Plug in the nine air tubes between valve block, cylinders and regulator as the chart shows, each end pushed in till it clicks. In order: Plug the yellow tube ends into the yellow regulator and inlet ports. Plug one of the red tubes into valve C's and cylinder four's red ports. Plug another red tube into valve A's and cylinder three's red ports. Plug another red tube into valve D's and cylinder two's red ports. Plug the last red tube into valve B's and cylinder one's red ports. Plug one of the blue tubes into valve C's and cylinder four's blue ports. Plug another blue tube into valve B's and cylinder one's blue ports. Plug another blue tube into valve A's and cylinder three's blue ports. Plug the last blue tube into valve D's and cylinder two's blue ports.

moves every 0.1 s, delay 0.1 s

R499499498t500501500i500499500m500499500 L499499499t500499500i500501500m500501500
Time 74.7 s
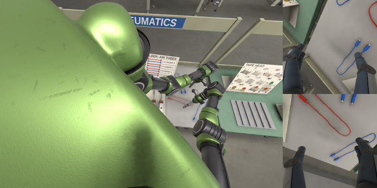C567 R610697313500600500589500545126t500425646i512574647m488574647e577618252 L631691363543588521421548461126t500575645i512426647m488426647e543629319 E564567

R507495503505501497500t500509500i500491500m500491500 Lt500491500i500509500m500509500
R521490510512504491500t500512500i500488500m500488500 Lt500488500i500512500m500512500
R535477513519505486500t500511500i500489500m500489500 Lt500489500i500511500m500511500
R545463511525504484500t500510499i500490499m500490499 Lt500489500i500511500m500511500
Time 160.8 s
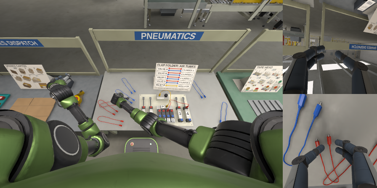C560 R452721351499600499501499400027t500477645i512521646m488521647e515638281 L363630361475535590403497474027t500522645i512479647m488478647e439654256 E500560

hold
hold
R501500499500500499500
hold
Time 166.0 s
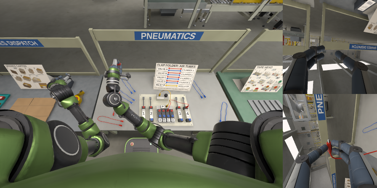C560 R466600360500531595500595469008t500487644i512511646m488512646e527649264 L363630361475535590403497474027t500522645i512479647m488478647e439654256 E500560

hold
hold
hold
hold
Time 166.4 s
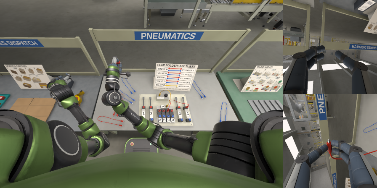C560 R466598360500531595500595469008t500487644i512511646m488511646e526648265 L363630361475535590403497474027t500522645i512479647m488478647e439654256 E500560

hold
R502500498
hold
hold
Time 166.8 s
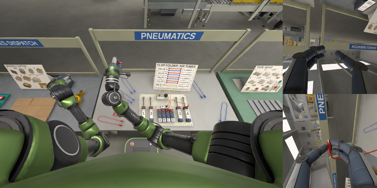C560 R466598360500531595500595469008t500487644i512511646m488511646e526648265 L363630361475535590403497474027t500522645i512479647m488478647e439654256 E500560

Rt500514494i500488495
hold
hold
hold
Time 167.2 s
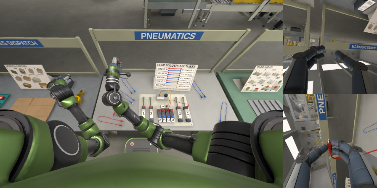C560 R466598360500531595500595469008t500487644i512511646m488511646e526648264 L363630361475535590403497474027t500522645i512479647m488478647e439654256 E500560

hold
hold
hold
hold
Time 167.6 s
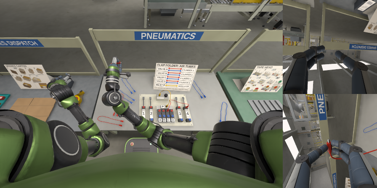C560 R466598360500531595500595469008t500487644i512511646m488511646e526648264 L363630361475535590403497474027t500522645i512479647m488478647e439654256 E500560

hold
hold
R501499498
hold
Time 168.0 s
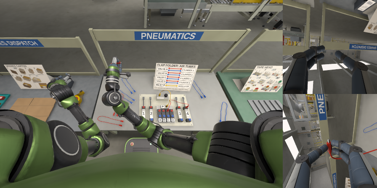C560 R466598360500531595500595469008t500487644i512511646m488511646e526648264 L363630361475535590403497474027t500522645i512479647m488478647e439654256 E500560

hold
hold
hold
hold
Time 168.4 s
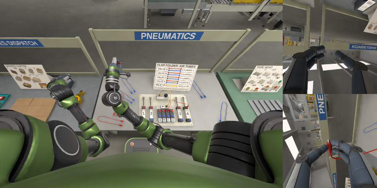C560 R466598359500531595500595469008t500487644i512511646m488511646e526648264 L363630361475535590403497474027t500522645i512479647m488478647e439654256 E500560

hold
hold
hold
hold
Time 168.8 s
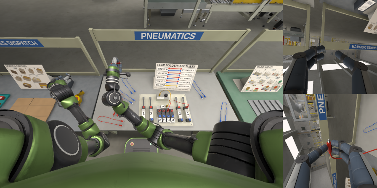C560 R466598359500531595500595469008t500487644i512511646m488511646e526648264 L363630361475535590403497474027t500522645i512479647m488478647e439654256 E500560

hold
hold
hold
hold
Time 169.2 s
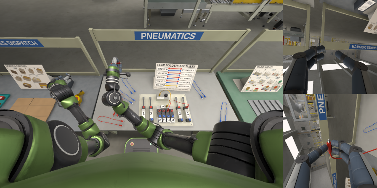C560 R466598359500531595500595469008t500487644i512511646m488511646e526648264 L363630361475535590403497474027t500522645i512479647m488478647e439654256 E500560

hold
hold
hold
hold
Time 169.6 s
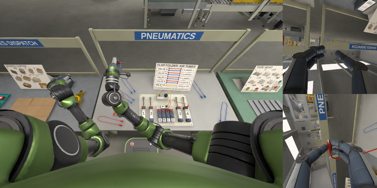C560 R466598359500531595500595469008t500487644i512511646m488511646e526648264 L363630361475535590403497474027t500522645i512479647m488478647e439654256 E500560

hold
hold
L503501498
L513509496499501499500
L526519493498503498500
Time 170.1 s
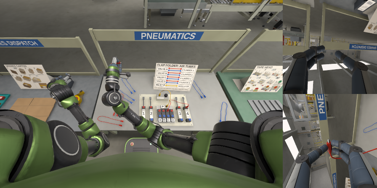C560 R466598359500531595500595469008t500487644i512511646m488511646e526648264 L363630361475535590403497474027t500522645i512479647m488478647e439654256 E500560

L542530490496504497500
L553539488495506497500
L560544486494507497500
L562547486493508497500
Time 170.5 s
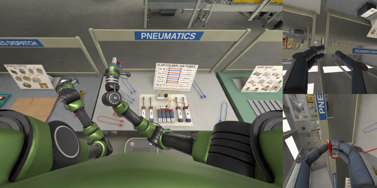C560 R466598359500531595500595469008t500487644i512511646m488511646e526648264 L375639359479539590402499478027t500522645i512479647m488478647e446655247 E500560

L562548486493508497500
L562548486492509497500
L562549486492510498500
L562548486492511499500
